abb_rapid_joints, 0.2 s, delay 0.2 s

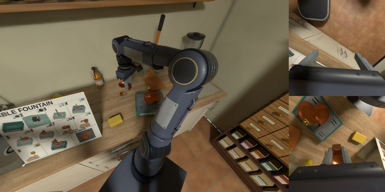R joints 38 -3 26 94 -18 84 -18, 355 -367 245, 1 0 -100, -11 99 0, 25. L joints 16 6 0 89 -20 80 -14, 392 398 213, 0 0 -100, 0 100 0, 110. Torso joints 537. Base. Head -54 48. Camera 18 -63 639, 39 -54 -74, -81 -59 0
T_ROB_R: MoveAbsJ [37.9,-2.8,25.6,94.0,-18.4,83.9,-17.7], vmax, fine, tool0;
T_ROB_R: g_MoveTo 25.0;
T_ROB_L: MoveAbsJ [16.2,5.7,0.1,89.0,-19.5,80.1,-13.6], vmax, fine, tool0;
T_ROB_L: g_MoveTo 110.0;
Set_torso [536.9];
Set_base [0.0,0.0,0.0];
Set_head [-54.0,48.0];

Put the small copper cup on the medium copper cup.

T_ROB_R: MoveAbsJ [41.2,-6.8,18.1,93.4,-16.6,84.5,-46.1], vmax, fine, tool0;
T_ROB_R: g_MoveTo 0.0;
Set_base [0.1,0.0,0.0];
